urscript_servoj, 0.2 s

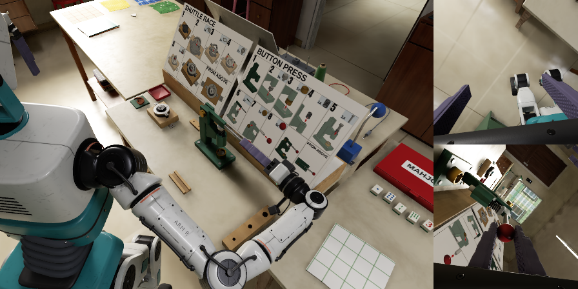R joints 124 133 -119 83 159 -87 144, 282 -517 192, 72 70 0, -35 36 87, 30. L joints -23 140 50 102 138 -93 45, 379 224 343, 0 0 -100, 0 -100 0, 128. Torso joints 302. Base. Camera -284 -491 833, 65 8 -75, 12 -99 0
servoj([2.1618, 2.3169, -2.0818, 1.4491, 2.7681, -1.5218, 2.5209]) # right
rq_move(195) # right
servoj([-0.3966, 2.4520, 0.8728, 1.7733, 2.4011, -1.6240, 0.7875]) # left
rq_move(0) # left
set_torso([0.302])
set_base([0.000, 0.000, 0.0000])

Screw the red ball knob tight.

servoj([2.1585, 2.3160, -2.0812, 1.4498, 2.7698, -1.5204, 2.5247]) # right
rq_move(174) # right
set_base([0.000, 0.000, 0.0002])
